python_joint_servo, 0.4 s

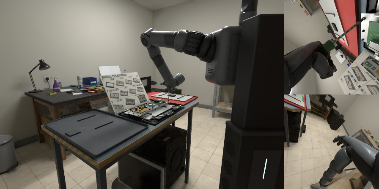R joints 83 120 -106 114 108 -29 -12, 469 -515 183, 0 0 -100, 98 21 0, 96, tips 17 -26 116, 31 121 114, 6 122 115, -20 122 111. L joints 95 67 -141 119 -12 -80 55, 583 310 177, 57 81 -14, -80 58 16, 0, tips 23 -35 94, 25 -44 67, 6 -40 66, -13 -38 61. Torso joints 730. Base. Camera -684 453 370, 98 2 -22, 1 -100 -1
right.servo_j([1.440, 2.090, -1.848, 1.994, 1.889, -0.501, -0.213])
right.gripper.move(0.096)
right.move_thumb(0.017, -0.026, 0.116)
right.move_index(0.031, 0.121, 0.114)
right.move_middle(0.006, 0.122, 0.115)
right.move_ring(-0.020, 0.122, 0.111)
left.servo_j([1.650, 1.168, -2.454, 2.082, -0.202, -1.396, 0.963])
left.gripper.move(0.000)
left.move_thumb(0.023, -0.035, 0.094)
left.move_index(0.025, -0.044, 0.067)
left.move_middle(0.006, -0.040, 0.066)
left.move_ring(-0.013, -0.038, 0.061)
torso.move(0.730)
base.move(0.000, 0.000, 0.000)

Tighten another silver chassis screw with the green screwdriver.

right.servo_j([1.444, 2.093, -1.844, 1.994, 1.890, -0.510, -0.213])
right.move_thumb(0.016, -0.030, 0.114)
right.move_index(0.030, 0.121, 0.114)
left.servo_j([1.549, 1.339, -2.359, 2.042, -0.563, -1.117, 0.931])
left.move_thumb(0.023, -0.036, 0.094)
left.move_index(0.025, -0.045, 0.064)
left.move_middle(0.006, -0.038, 0.060)
left.move_ring(-0.013, -0.042, 0.060)
torso.move(0.727)
